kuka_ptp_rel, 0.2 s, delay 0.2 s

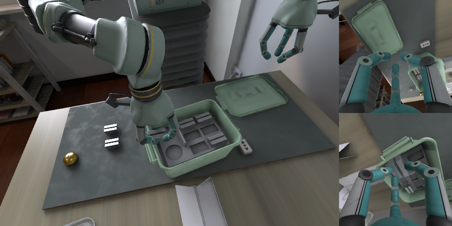R joints 94 25 -96 69 -117 102 67, 621 -168 183, 4 2 -100, -57 82 0, 27, tips 0 -16 146, 28 14 147, -16 7 147. L joints 89 42 -72 102 -138 136 17, 495 222 261, 0 0 -100, 99 12 0, 23, tips 0 20 146, 17 -10 146, -17 -10 146. Torso joints 339. Base. Camera 863 -173 554, -64 10 -76, 24 97 -7

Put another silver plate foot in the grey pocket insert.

R: PTP_REL {A1 -0.72, A2 -4.59, A3 0.22, A4 -4.80, A5 0.43, A6 -0.90, A7 -1.62}
R: GRIP(12.0)
